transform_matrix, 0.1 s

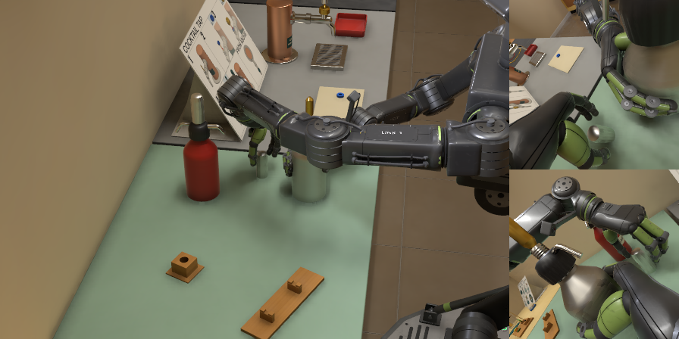R 440 104 89, -12 98 -14, 99 12 1, 66, tips 16 6 124, 21 87 125, 4 87 125, -12 88 122, -27 94 107. L 569 46 56, 5 13 -99, 36 92 14, 56, tips 15 -12 124, 24 -82 125, 7 -83 125, -10 -40 66, -22 -39 59. Base. Camera 25 1679 1226, 27 -77 -57, -95 -31 -2
right matrix: -0.024 0.992 -0.121 0.440 0.134 0.123 0.983 0.104 0.991 0.007 -0.136 0.089; gripper: 0.066; thumb: 0.016 0.006 0.124; index: 0.021 0.087 0.125; middle: 0.004 0.087 0.125; ring: -0.012 0.088 0.122; little: -0.027 0.094 0.107
left matrix: -0.934 0.355 0.047 0.569 0.358 0.924 0.131 0.046 0.003 0.139 -0.990 0.056; gripper: 0.056; thumb: 0.015 -0.012 0.124; index: 0.024 -0.082 0.125; middle: 0.007 -0.083 0.125; ring: -0.010 -0.040 0.066; little: -0.022 -0.039 0.059
base: 0.000 0.000 0.000

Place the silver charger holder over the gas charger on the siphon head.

right matrix: -0.018 0.992 -0.121 0.440 0.137 0.123 0.983 0.104 0.990 0.001 -0.138 0.089; gripper: 0.051; thumb: 0.017 0.053 0.114; index: 0.021 0.064 0.124; middle: 0.004 0.074 0.122; ring: -0.012 0.081 0.121; little: -0.027 0.092 0.109
left matrix: -0.934 0.355 0.047 0.570 0.358 0.924 0.131 0.046 0.003 0.139 -0.990 0.056; gripper: 0.052; thumb: 0.015 -0.018 0.124; index: 0.024 -0.076 0.125; middle: 0.007 -0.077 0.125; little: -0.021 -0.039 0.059
